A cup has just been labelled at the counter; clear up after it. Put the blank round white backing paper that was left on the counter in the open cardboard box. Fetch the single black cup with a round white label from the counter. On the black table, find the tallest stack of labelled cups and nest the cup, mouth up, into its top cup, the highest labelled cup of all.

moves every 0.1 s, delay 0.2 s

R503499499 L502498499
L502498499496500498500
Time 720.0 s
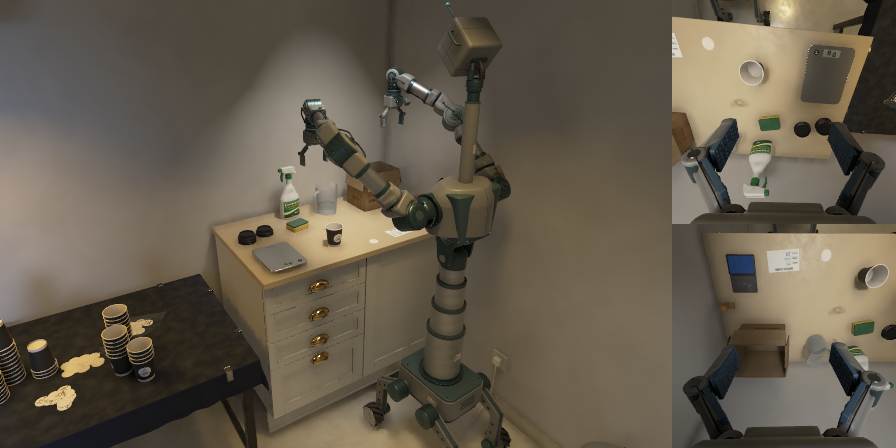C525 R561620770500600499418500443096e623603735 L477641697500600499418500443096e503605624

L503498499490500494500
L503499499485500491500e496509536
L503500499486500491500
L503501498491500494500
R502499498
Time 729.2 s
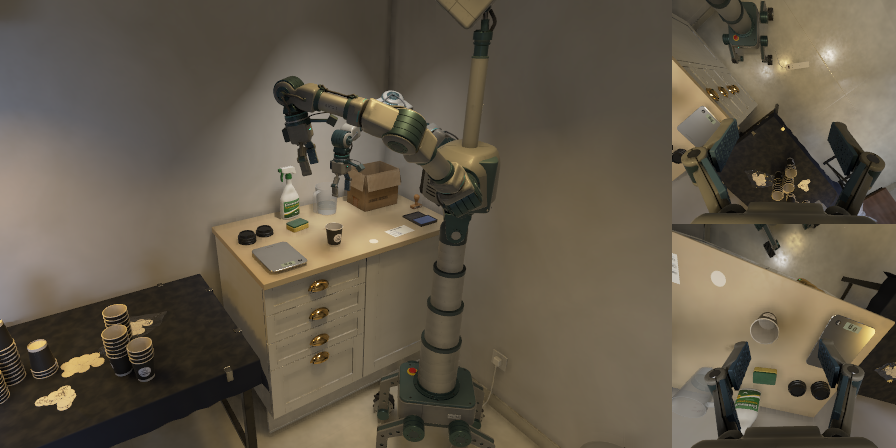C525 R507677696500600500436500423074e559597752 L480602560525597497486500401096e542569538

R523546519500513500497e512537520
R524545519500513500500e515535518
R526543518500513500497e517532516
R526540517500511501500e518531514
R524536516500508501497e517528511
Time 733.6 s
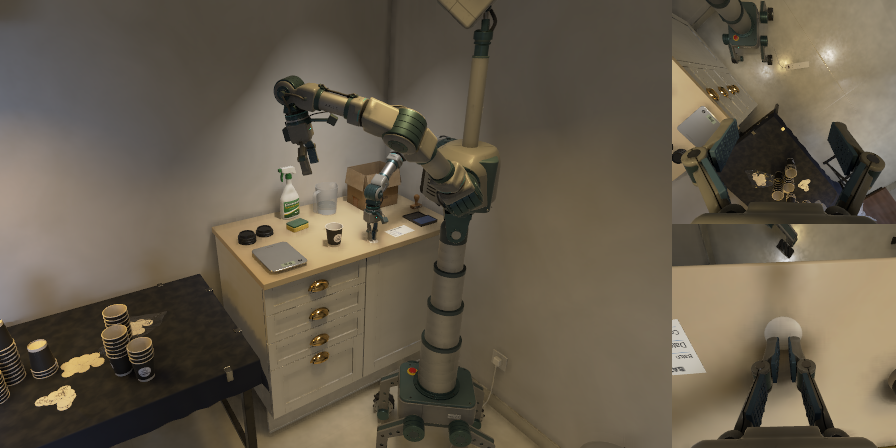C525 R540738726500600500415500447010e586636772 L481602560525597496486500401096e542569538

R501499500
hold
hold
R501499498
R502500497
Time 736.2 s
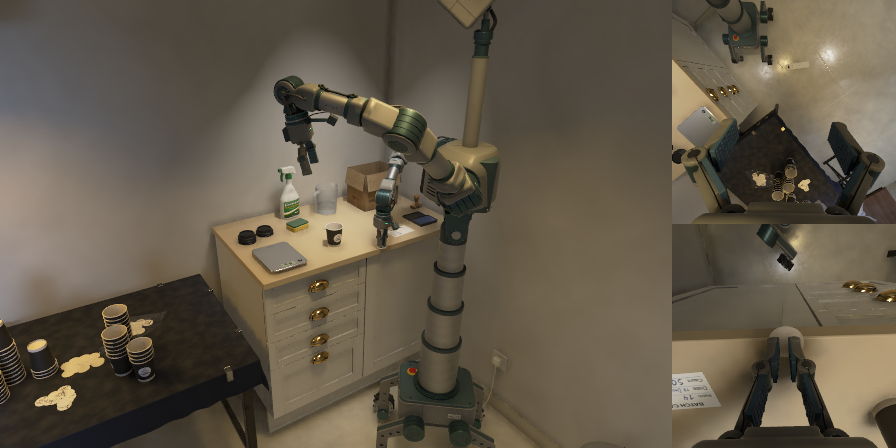C525 R550738709500600500415500447010e581641770 L481602560525597496486500401096e542569538

hold
R501497500
R501494500500500500517
R502494496
R504496491500500501532
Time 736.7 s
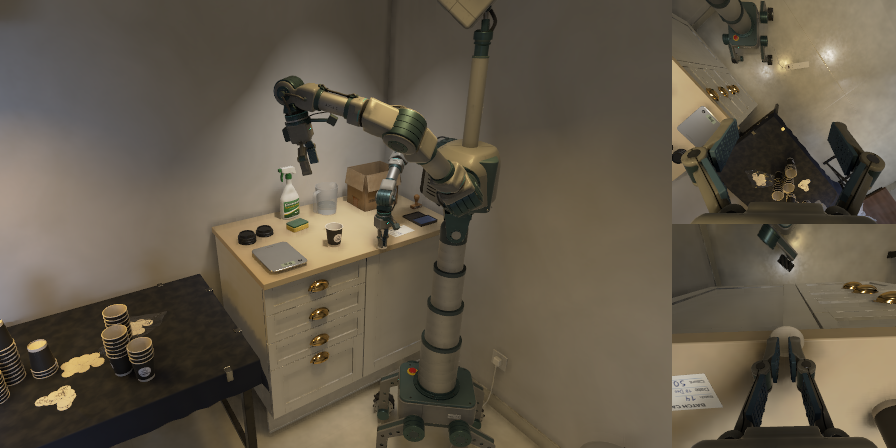C525 R550737709500600500415500447013e582640770 L481602560525597496486500401096e542569538

R506498489
R506499489500500500512
R505502492e489502495
R503506494e490503496
R502508497
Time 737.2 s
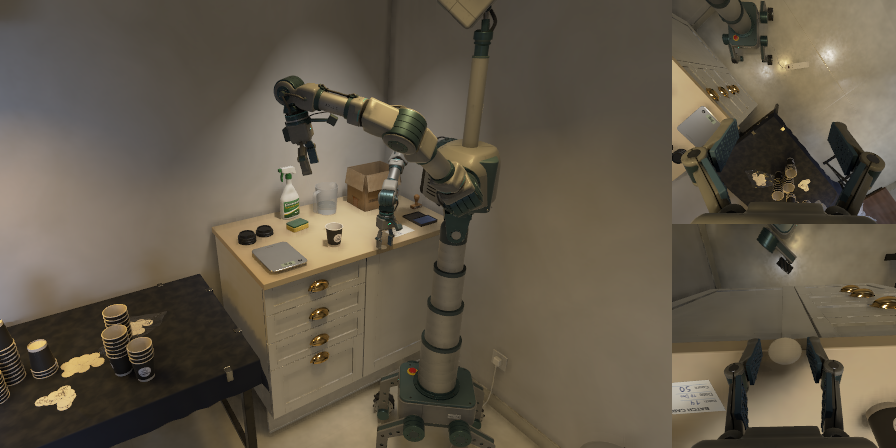C525 R553737704500600500415500447051e579642768 L481602560525597496486500401096e542569538

R502507499
R501503500
hold
R501499500
hold
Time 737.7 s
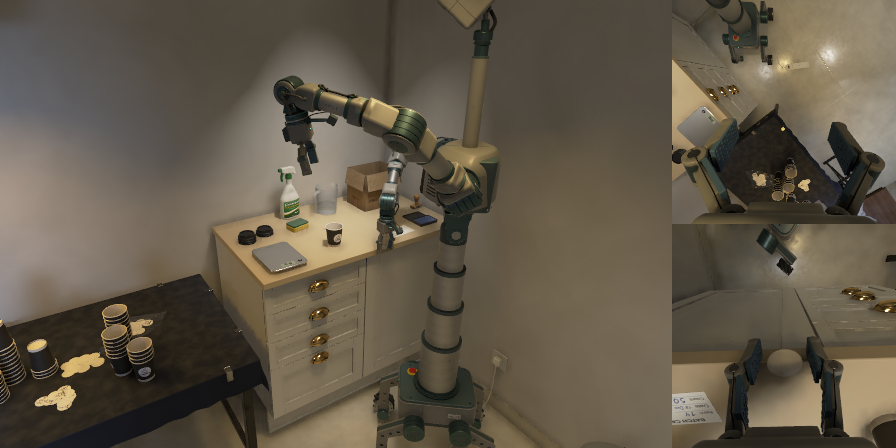C525 R553740704500600500415500447051e577644768 L481602560525597496486500401096e542570538

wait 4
R501499500
hold
hold
hold
R501499501
R500499502
R499499502
R499498502
R499498502
R499499502
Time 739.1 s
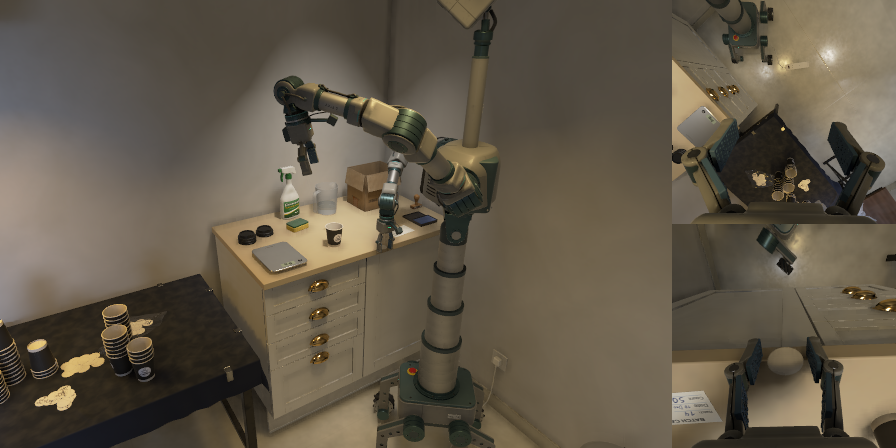C525 R553740705500600500415500447051e578643768 L481602560525597496486500401096e542570538

R501499500
hold
hold
hold
hold
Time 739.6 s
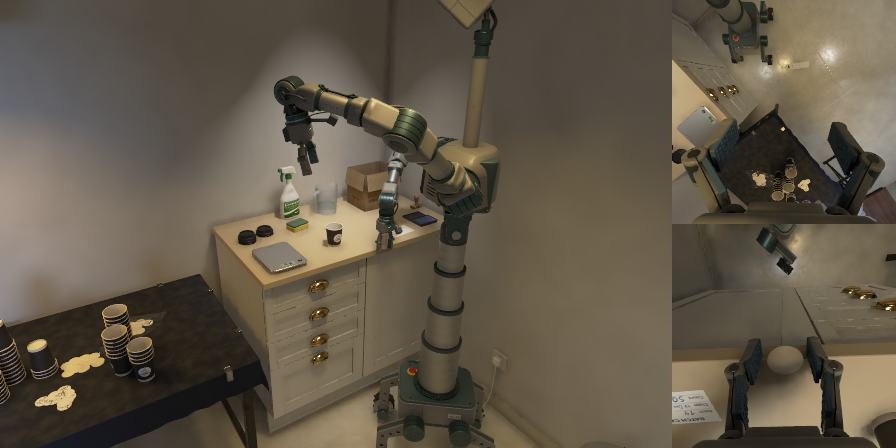C525 R552740705500600500415500447051e578643768 L481602560525597496486500401096e541570538

hold
R501499499500500500492
hold
hold
hold
R501498500500500500494
